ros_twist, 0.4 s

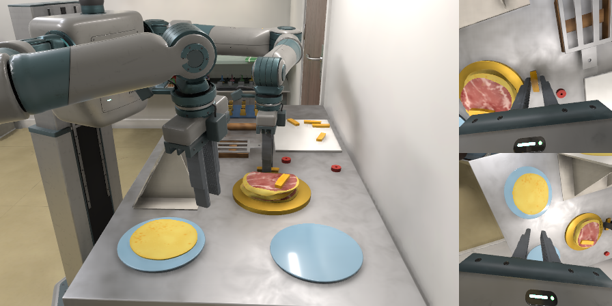R 595 -318 131, 0 14 -99, 0 99 14, 28. L 559 53 14, 0 0 -100, -28 96 0, 26. Camera 913 -831 478, -43 81 -41, 89 46 -2

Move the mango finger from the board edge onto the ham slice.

right_twist: {linear: {x: 0.000, y: 0.000, z: 0.000}, angular: {x: 0.00, y: 0.00, z: 0.00}}
right_gripper: {position: 0.028}
left_twist: {linear: {x: 0.000, y: 0.000, z: 0.000}, angular: {x: 0.01, y: 0.01, z: 0.00}}
left_gripper: {position: 0.014}
